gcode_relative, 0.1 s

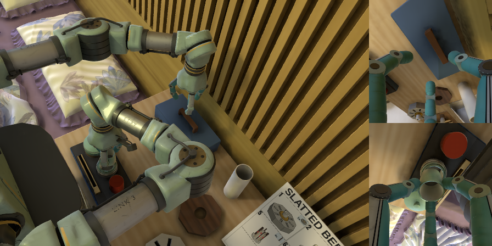R 340 58 894, 0 0 -100, -100 6 0, 35, tips 0 -26 146, 24 15 146, -20 11 146. L 636 69 948, -1 0 -100, 100 -2 -1, 62, tips 0 40 146, 34 -19 147, -34 -19 146. Camera 182 -389 1741, 41 40 -82, 81 -57 13

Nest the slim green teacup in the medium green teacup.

T1 G91 G1 X-1.2 Y0.5 Z-3.7 A0.0 B0.0 C0.0 S20.6
T2 G91 G1 X0.0 Y0.0 Z0.0 A0.0 B0.0 C0.0 S62.7
